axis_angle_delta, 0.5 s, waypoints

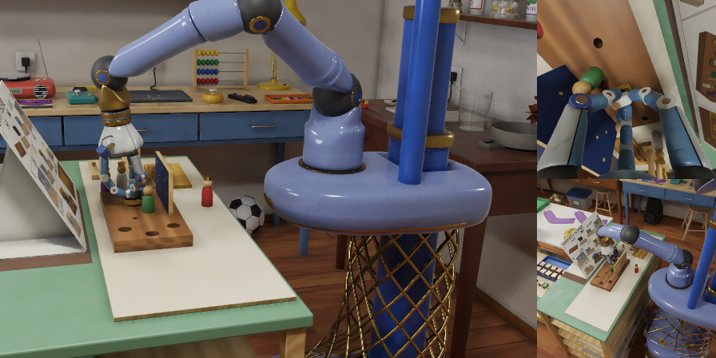R 535 8 67, -13 -1 -99, 53 -85 -6, 15, tips 0 -17 146, 12 6 146, -15 8 146. Base. Camera 696 1396 521, -31 -90 -29, -95 31 4

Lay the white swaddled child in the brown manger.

position: 0.1 -0.1 -0.5; rotation: 0.45 -0.64 -0.62 0.7; gripper: 0.0; thumb: 0.0 0.9 -0.4; index: -0.2 0.0 -0.1; middle: 0.9 -1.0 -0.6
